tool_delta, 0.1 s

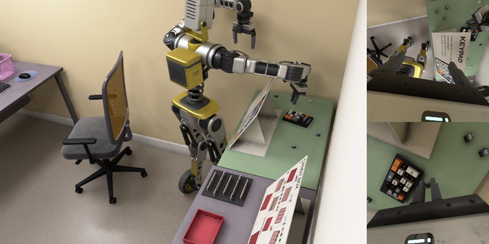R 508 1130 1558, -20 98 -3, -14 0 99, 15. L 236 774 1642, 0 100 0, 67 0 -75, 110. Base. Camera 1197, -8 61 79, 99 12 0

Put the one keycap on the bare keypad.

R507472505509500456497 L500500500 B500500500
